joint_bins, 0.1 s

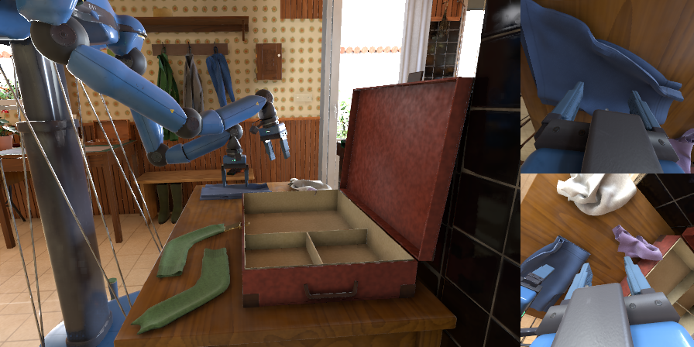R joints -35 48 61 -8 -96 -17, 634 135 177, 26 0 -97, 74 -64 20, 60. L joints 3 5 107 1 -113 88, 455 231 44, -1 -1 -100, 100 1 -1, 84. Torso joints 617. Base. Camera 503 -972 388, 5 97 -24, 100 -6 -2

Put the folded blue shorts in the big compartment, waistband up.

128 128 128 128 128 128 164 128 127 125 128 132 128 228 128 128 128 128
